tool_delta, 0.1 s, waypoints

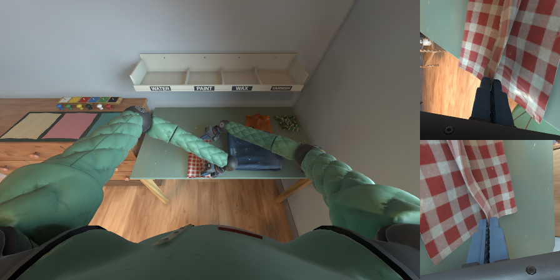R -60 829 654, -77 64 0, -64 -77 0, 3. L -44 830 367, -72 69 0, 69 72 0, 3. Base. Head 0 52. Camera 1620, 0 79 61, 100 0 0

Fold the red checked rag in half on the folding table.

R501495497500500500501 L499504497500500500499 B500500500
